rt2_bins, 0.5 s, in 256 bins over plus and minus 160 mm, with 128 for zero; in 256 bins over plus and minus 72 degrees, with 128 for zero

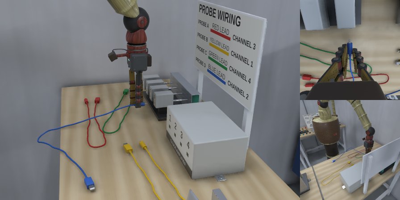R 737 23 70, 0 0 -100, -22 -97 0, 12. Camera 324 -892 515, 41 82 -40, 89 -45 0

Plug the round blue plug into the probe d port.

0 137 130 127 128 128 128 255
